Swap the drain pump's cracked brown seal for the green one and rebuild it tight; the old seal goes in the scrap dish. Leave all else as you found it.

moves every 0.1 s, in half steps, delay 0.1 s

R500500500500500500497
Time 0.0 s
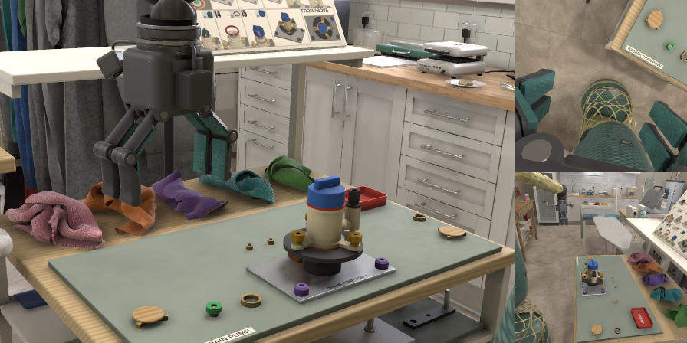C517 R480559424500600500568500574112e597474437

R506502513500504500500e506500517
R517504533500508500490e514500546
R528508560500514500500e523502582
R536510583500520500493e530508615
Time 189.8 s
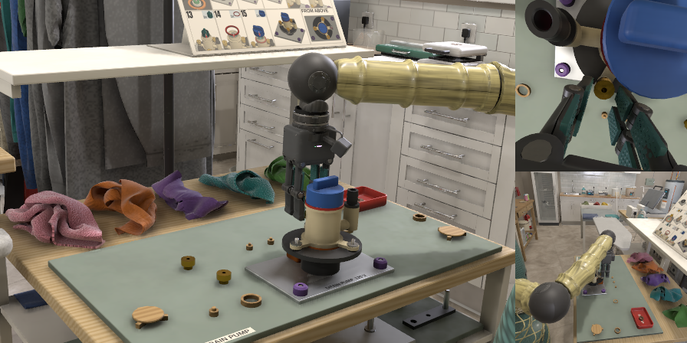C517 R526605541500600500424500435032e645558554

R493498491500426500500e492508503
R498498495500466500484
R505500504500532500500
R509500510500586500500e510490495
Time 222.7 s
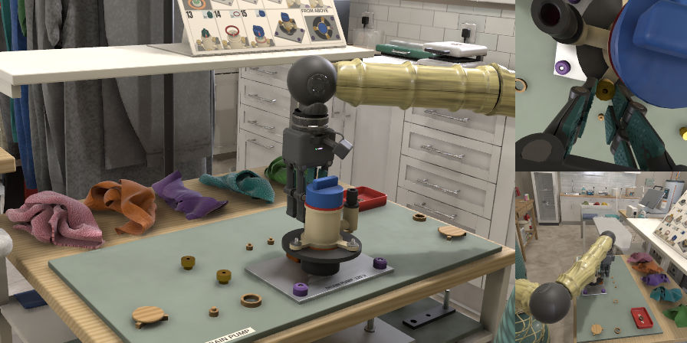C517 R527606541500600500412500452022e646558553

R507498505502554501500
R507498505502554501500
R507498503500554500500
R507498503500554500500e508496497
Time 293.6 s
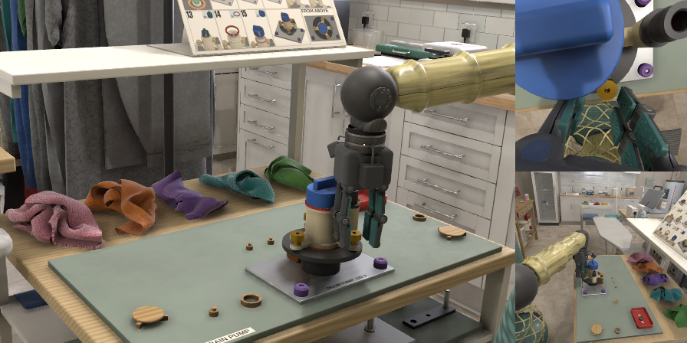C517 R547606512501600500593499538031e663540542

R512500509500396500500e513538516
R509498510500398500500e509536514
R506500513500400500500e508530512
R505500515500400500500e505526510
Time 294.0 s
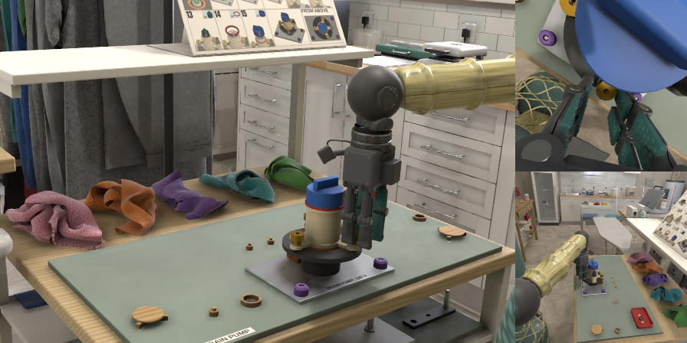C517 R549606514500600500540500591031e666547545

R501500513501402498500e500524511
R496498509500418500500e499518508
R497500507500442500484e498512506
R500500500502496501500
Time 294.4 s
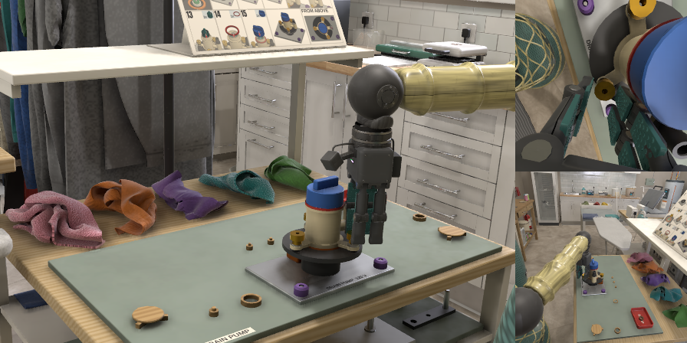C517 R549606517500600500476500597031e666551547

R502500490500558500500
R502500484500592500500e499480491
R498498484500600500500e497480492
R495500485500600500500e494474489
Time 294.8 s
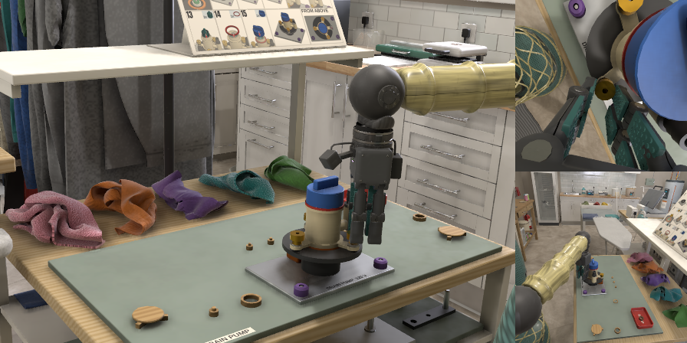C517 R549606515500600500519500598023e666548545

R491500484500602500500e490468487
R488500487498604499500e488466487
R485500488498604499500e486464486
R485500490500602500500e486464486
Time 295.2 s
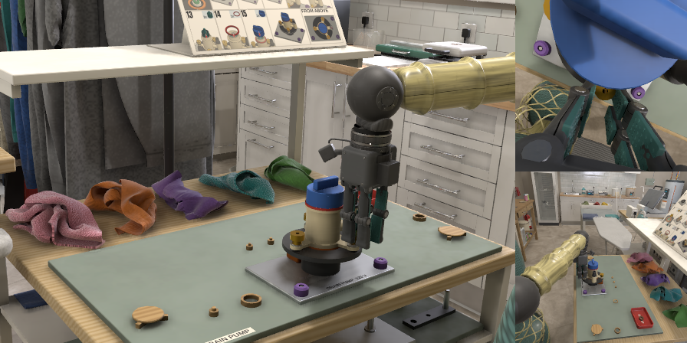C517 R548606513500600500582500557023e663540542

R486500492499586502500e488470487
R491500494499548502500e493482491
Re499496497
R496500499500500500504
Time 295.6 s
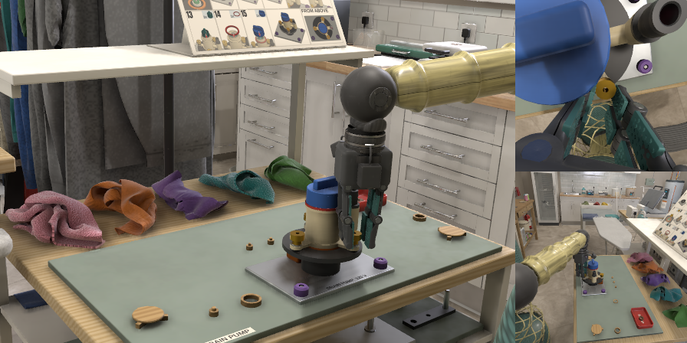C517 R546606512500600500599500511022e662536540

hold
hold
hold
hold
R504500500500456500514
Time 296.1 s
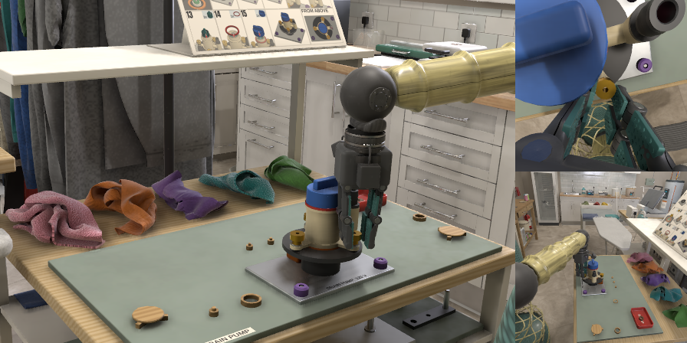C517 R546606512500600500599500510022e662536540

R510498502500412500509e513536516
R514498508500396500500e516546519
R513500510500396500500e515540517
R509500510500398500500e512534513
